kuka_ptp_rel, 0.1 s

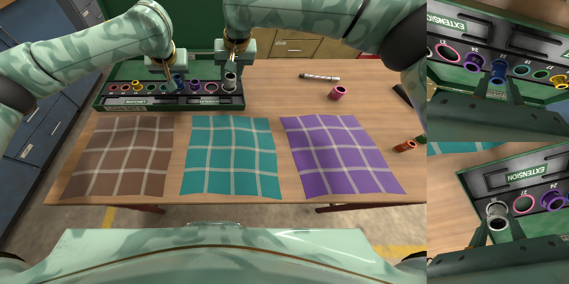R joints 113 16 -99 78 115 -94 91, 628 -59 68, 25 0 -97, -1 100 0, 41. L joints 96 31 -79 100 90 -104 100, 624 125 68, 50 0 -87, -1 100 0, 34. Torso joints 218. Base. Head 0 60. Camera 187 0 383, 50 0 -87, 0 -100 0

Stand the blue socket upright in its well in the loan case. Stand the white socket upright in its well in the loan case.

R: PTP_REL {A1 -0.36, A2 -0.06, A3 -0.05, A4 -0.20, A5 -0.41, A6 0.29, A7 -0.19}
R: GRIP(31.4)
L: PTP_REL {A1 -0.35, A2 0.01, A3 -0.05, A4 -0.04, A5 -0.48, A6 0.30, A7 -0.13}
L: GRIP(0.3)
